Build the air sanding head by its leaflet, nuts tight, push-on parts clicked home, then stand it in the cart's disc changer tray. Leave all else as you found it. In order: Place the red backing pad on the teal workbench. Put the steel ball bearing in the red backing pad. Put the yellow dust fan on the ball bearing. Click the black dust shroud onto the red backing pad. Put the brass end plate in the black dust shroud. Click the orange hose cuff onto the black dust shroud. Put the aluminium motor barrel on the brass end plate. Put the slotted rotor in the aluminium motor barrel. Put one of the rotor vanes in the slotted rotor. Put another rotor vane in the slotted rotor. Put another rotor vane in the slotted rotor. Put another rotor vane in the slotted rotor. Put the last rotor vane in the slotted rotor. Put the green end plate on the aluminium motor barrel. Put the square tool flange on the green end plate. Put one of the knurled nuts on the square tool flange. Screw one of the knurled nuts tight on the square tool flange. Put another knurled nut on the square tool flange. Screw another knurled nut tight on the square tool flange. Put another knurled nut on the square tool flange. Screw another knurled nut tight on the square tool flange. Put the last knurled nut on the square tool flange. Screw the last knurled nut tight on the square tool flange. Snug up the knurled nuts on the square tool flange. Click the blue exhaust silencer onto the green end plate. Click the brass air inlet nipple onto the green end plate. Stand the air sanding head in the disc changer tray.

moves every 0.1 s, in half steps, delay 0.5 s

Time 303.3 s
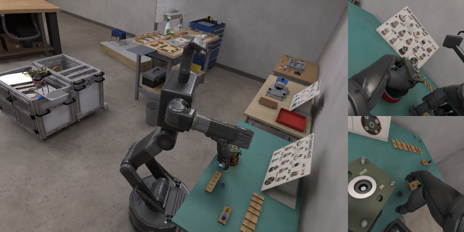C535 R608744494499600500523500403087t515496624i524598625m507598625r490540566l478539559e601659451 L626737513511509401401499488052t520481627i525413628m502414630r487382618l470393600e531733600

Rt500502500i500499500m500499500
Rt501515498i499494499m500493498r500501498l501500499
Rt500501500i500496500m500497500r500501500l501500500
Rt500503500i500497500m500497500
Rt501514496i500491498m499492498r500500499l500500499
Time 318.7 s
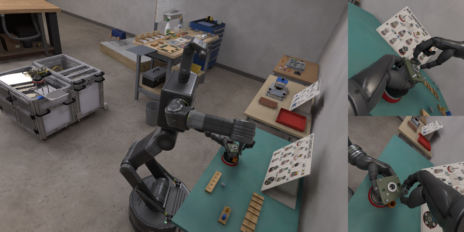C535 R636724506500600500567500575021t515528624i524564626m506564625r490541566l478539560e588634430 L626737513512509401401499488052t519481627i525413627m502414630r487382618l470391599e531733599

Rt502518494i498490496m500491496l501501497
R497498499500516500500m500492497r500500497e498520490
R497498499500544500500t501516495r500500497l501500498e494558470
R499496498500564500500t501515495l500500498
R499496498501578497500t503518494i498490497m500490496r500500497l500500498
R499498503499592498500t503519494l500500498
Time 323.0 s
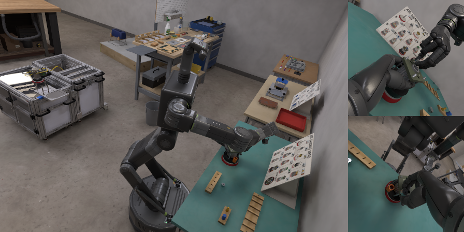C535 R636725506499600500408499538025t514527624i524566625m506566625r490543557l478541552e601665456 L626737513512509401401500488052t519481627i525413627m502414630r487382618l470391599e531734599

R498498501498392501500r500500502l500500501
R497496499500390500500r500500502l500500501
R498496497499392498500e502480503
R499498498499392498500r500499501e499490484
R499500498500394500500l501499501e498498472
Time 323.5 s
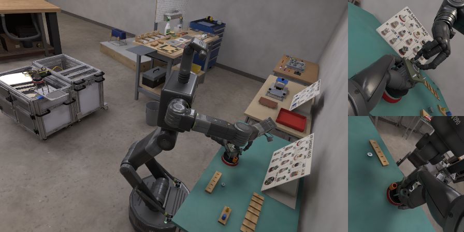C535 R636725506500600501400500490026t515527624i524567625m506567625r490541563l478540557e603663465 L626737513512509401401500488052t519481627i525413627m502414630r487382618l470391599e531734599

R497500499500394500500e498498465
R496496498500392500500e495488455
R496498498500392500500
R499498498500394500500
R499498498500394500500
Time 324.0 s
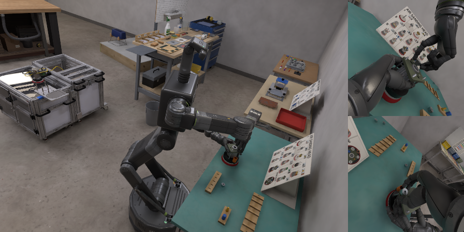C535 R636724506500600500454500411026t515527624i523567625m506567625r490541566l478540559e604659469 L626737513512509401401499488052t519481627i525413627m502414630r487382618l470391599e531733599

R499498498500394500500
R498498497500394500500
R498498497500392500500
R499498498500392500500
R499498498503392501500
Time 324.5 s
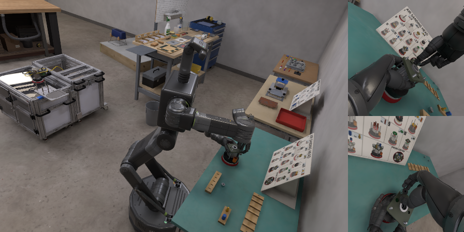C535 R636725507500600500549500413026t515527624i523567625m506567625r490540566l479539560e602654457 L626737513512509401401500488052t519481627i525413627m502414630r487382618l470391599e531734599

R501498497503396501500
R502500496503408501500
R502498499503424501500e483456490
R500498500501432502500 Le503500505
R504496499502454499500
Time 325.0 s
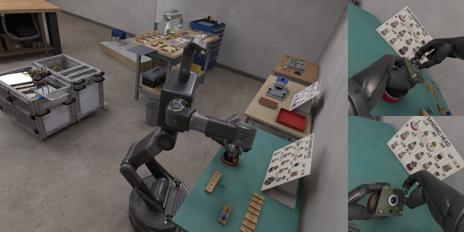C535 R635725506500600499600500494026t515527624i523567625m506567625r490540566l479539560e594646437 L626737513512509401401500488052t519481627i525413627m502414630r487382618l470391599e531734599

hold
R502500499500496500500
hold
hold
hold
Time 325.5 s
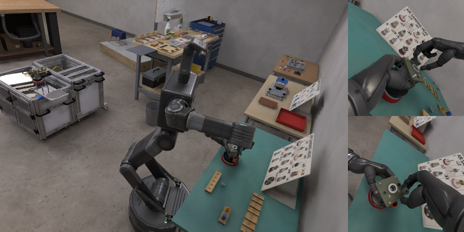C535 R635725506499600499573501568026t515527624i523567625m506568625r490540566l479539560e588636429 L626737513512509401401500488052t519480627i525412627m502414630r487382618l470391599e531734600

hold
Rt500503500i500496500m500496500
Rt500504500i500495500m500495500
Ri500495500m500495500
Rt500503500i500496500m500496500
Rt500503501i500499500m500500499
Rt500502500i500498499m500498499
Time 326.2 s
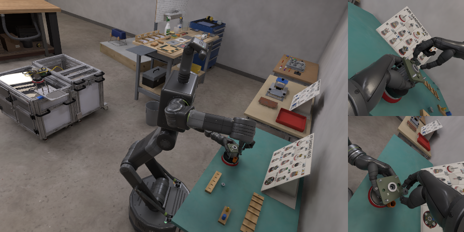C535 R635725506500600500567500574026t515527624i523567625m506568625r490540566l479539560e588633431 L626737513512509401401500488052t519480627i525412627m502414630r487382618l470391599e531733600

Rt502514495i499492497m500492496r500501498l500501498
Rt503523491i498487496m499487495r500500497l500500497
R498500501500508500500t501516494i498491497m499490496l501500497e499514491
R498498501501536502500t501514495m500491497r500500497l501500497e495556472
R500498500501562502500m500492497r500500497e497578468
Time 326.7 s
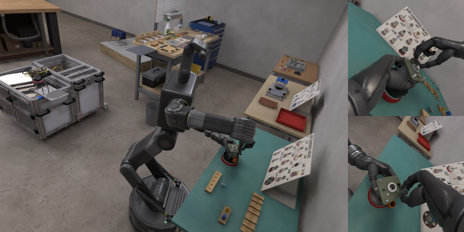C535 R636724506500600500567500574018t515530625i524562626m506563626r490540566l479539560e588633431 L626737513512509401401500488052t519481627i525412627m502414630r487382618l470391599e531733600

R500498500500578500500t503516495m500491497r500500497l500500498 Le500498500
R500498500499594498500t503519494i499491497m500490496r500500497l500500498
R501498502499604498500t503521492i498490496m500489495l500500498
R501498502499608498500t503520493r499500497l500501498
R501498502500606500500t502519493i498491497m499490496r499501498e545518586
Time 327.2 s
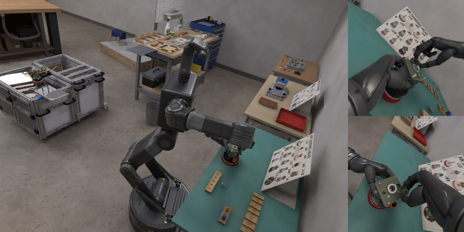C535 R635725506499600500579501562014t514532624i523560625m506562625r491540562l479539556e588638428 L626737513512509401401500488052t519481627i525412627m502414630r487382618l470391599e531734600

R500498500498608501500m499491496l500501499
R500498500498608501500
R500498500498610501500t503518493r500501499l500501499
R498498501498608501500t503518494e522498584
R498498501498608501500t503517494i499492498m500492497r500501499l500501499e517482581
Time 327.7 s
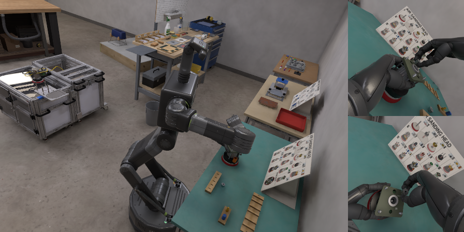C535 R636725506500600501597500477014t515532624i523560625m506561625r490540558l479540553e594651436 L626737513511509401401499488052t519481627i525412627m502414630r487382618l470391599e532733600

R498496501500606500500i498491497r500501499e509520559
R498498501500608500500t502517494
R499498498500608500500t502516495i498492497r500501499e503532539
R499498498500606500500e503510532
R499498498500606500500t502515495
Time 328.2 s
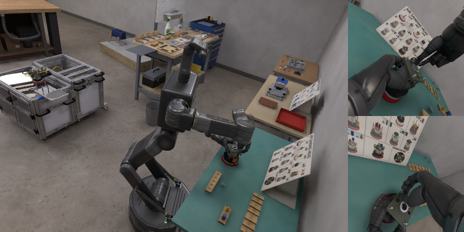C535 R636725506500600500534500406013t515533624i524560625m506561625r490541557l478541551e602655458 L626737513512509401401499488052t519481627i525413627m502414630r487382618l470391599e531734600

R499498498500606500500m500492497e498514504
R499498498502608499500
R499498498502606499500t501515495
R499498498502608499500e497506451
R499498498500608500500
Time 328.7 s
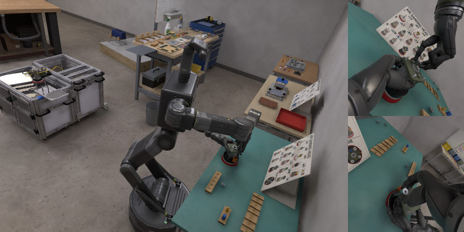C535 R636725506500600499440500420014t515532624i524561625m506561625r490543556l478542551e604661470 L626737513512509401401500488052t519481627i525413627m502414630r487382618l470391599e531733600

R499498498500592500500
R499498498500550500500
hold
hold
R500498500502500499500t502513496i499493498m500493497
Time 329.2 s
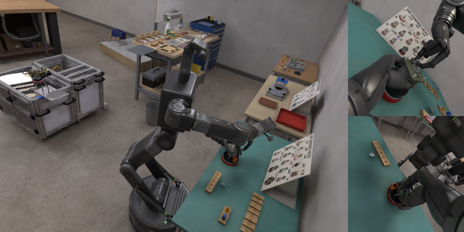C535 R636725506500600499400500507014t515532624i524561625m506561625r490543556l478542551e603664465 L626737513512509401401500488052t519481627i525413627m502414630r487382618l470391599e531734600

Rt501506498i499497499m500497499
Rt500499500i500501500m500501500
Rt500499500m500501500
Rt500498500i500502500m500502500
Rt500498500i500502500m500502500
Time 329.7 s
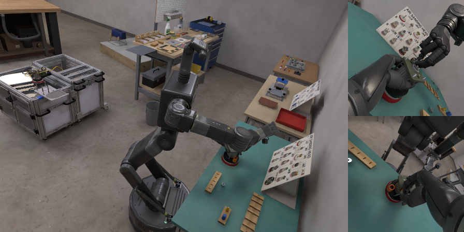C535 R636725506500600499407500538014t515532624i524561625m506561625r490543556l478542551e601665456 L626737513512509401401500488052t519481627i525413627m502414630r487382618l470391599e531734600

Rt500497500i500503500m500503500
Rt500498500
Ri500502500m500503500r500498503l500499501
Rt500499500i500502500r500498506l501498505
R497498499500496500500m500501500r500499505l500499504
R497498499500464500500r500500503l500499503
R500498500500422500500r500500502l501498503
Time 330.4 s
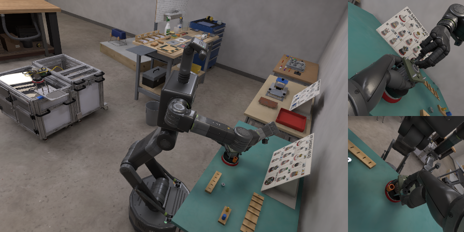C535 R636725506500600500408500538022t514528624i524565625m506565626r490543556l478542551e601665455 L626737513512509401401500488052t519481627i525413627m502414630r487382618l470391599e531734600

R499498503500398500500t501499501r500500502
R498498501500392500500r500500502l501499502
R499498498497392499500r500500502l500500501
R499498498497390499500r500500502l500500501
R497498499500390500500r500500502e502482506
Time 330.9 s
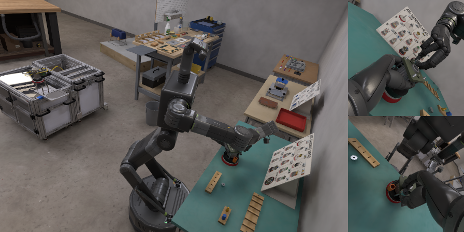C535 R636725506500600500402500521025t514527624i524567625m506568626r490541561l478540555e602665458 L626737513512509401401500488052t519481627i525413627m502414630r487382618l470391599e531734600

R497498499500392500500l500501501e499490484
R499498498500392500500e498496472
R497498499500392500500l500501501e498492465
R499496498500394500500e497456463
R498498497499392498500
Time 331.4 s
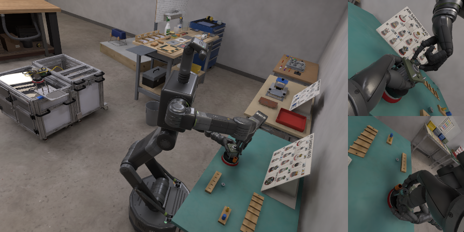C535 R636725506500600500429500430026t515526625i524567625m506568626r490541565l479538558e604660471 L626737513512509401401500488052t519481627i525413627m502414630r487382618l470391599e531734600

R498498497500394500500
R496500498500392500500e484472435
R496498498500392500500
R497500499500392500500
R499498498500392500500
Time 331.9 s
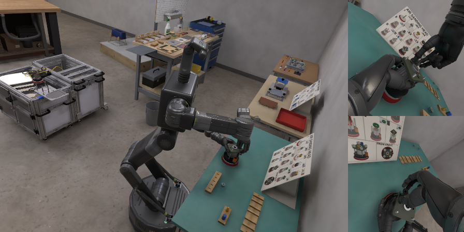C535 R636724507500600500520500402026t515526625i524567625m506568626r490541566l479539559e603655464 L626737513512509401401500488052t519481627i525413627m502414630r487382618l470391599e531733600

R499498498500396500500
R499498498502428499500
hold
R502498499501496502500
hold
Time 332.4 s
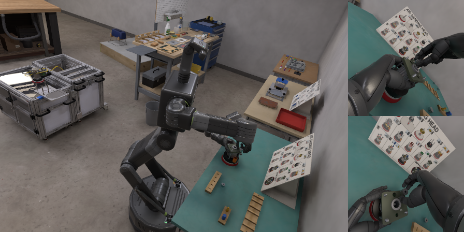C535 R636725507500600500593500464025t516527625i524567625m506568626r490541566l479539560e599646447 L626737513512509401401500488052t519481627i525413627m502414630r487382618l470391599e531733600

hold
Rt500503500i500498500m500498500
R499500498t500506500i500495500m500494500
hold
Rt499504500i499495500m500495500
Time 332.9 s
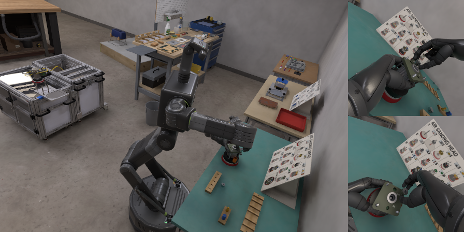C535 R636725506500600500600500505026t515526625i524567625m506568626r490541566l479539560e593643435 L626737513512509401401500488052t519480627i525412627m502414630r487382618l470391599e531733600

Rt500507498i499497499m500497498
Rt501515495i499494498m500494497r500500497l500500497
R500498500500502500500t502518493i499493497m499493496l501500497
R500498500500534500500r500500497
R498498501500578500500t502518494i498491497m500491496r500500497l501501498
R499498503500602500500t502521492i498489497m500490496l500500498
R499498503499608498500t502523491i498488496m500489495r500500497l500500498
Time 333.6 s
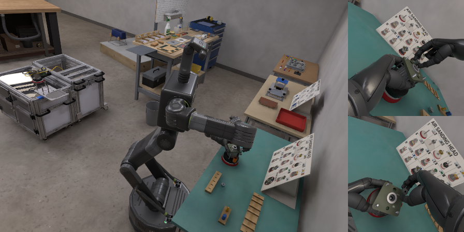C535 R636725506500600500600500505016t515531625i524562626m506562626r490541566l479539560e593643435 L626737513512509401401500488052t519480627i525412627m502414630r487382618l470391599e531733600

R498496501499608498500r500500497l500500498
R500496500498610501500t503522492i498490497m499489496l500501498
R500498500499608503500t503520493m499490496r500501497l500501498e517518573
R501498502500610500500t503519493i498491497l500501498e512532562
R500498500499610498500t502517494m500492497e506558547
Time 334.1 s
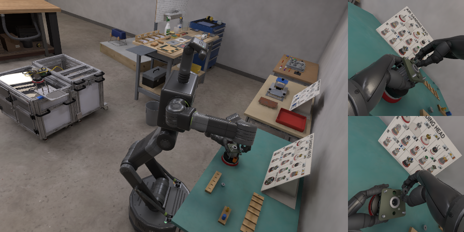C535 R636725506500600501591501459013t515533624i524562625m506562625r490541561l479540555e598646445 L626737513512509401401500488052t519480627i525412627m502414630r487382618l470391599e531733600

R499498498500608500500t502516495i499492497r499501499l500501499e503550539
R499498498501606502500t502515495e502516535
R499498498500606500500m500493497r499501499e501504526
R497498499500606500500r500501499
R497498499500606500500i498493498
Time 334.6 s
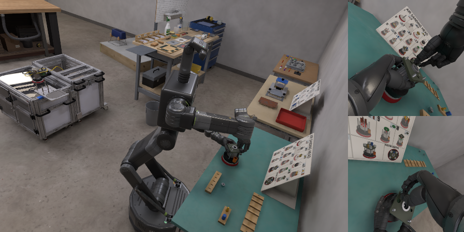C535 R636725507500600500516500401013t515534624i524562625m505562625r490541557l479541552e603654463 L626737513512509401401500488052t519480627i525412627m502414630r487382618l470391599e531733600

R498498497500608500500
R496500498502608499500i498492498e498512458
R496498498502608499500
R496498498502604499500
R497498499502572499500
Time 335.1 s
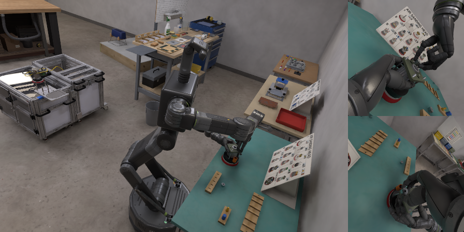C535 R636725507500600500426500433014t515533624i524562625m506561625r490542556l478542551e604662471 L626737513512509401401500488052t519480627i525412627m502414630r487382618l470391599e531733600

R497498499502530499500m500495498
hold
hold
R497498502500498500500t501509498i499496499m500497499
Rt500502500i500499500m500499500
